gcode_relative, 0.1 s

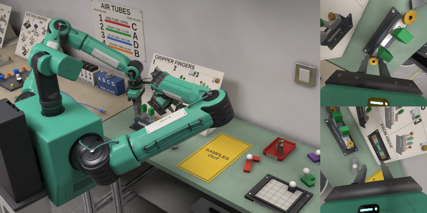R 597 -12 192, 53 24 -81, 85 -15 51, 43. L 562 224 90, 0 0 -100, -84 -54 0, 30. Base. Camera -463 -1254 1128, 54 68 -50, 76 -64 -6

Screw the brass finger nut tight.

T2 G91 G1 X0.7 Y0.3 Z0.2 A0.0 B-0.1 C12.0 S30.3
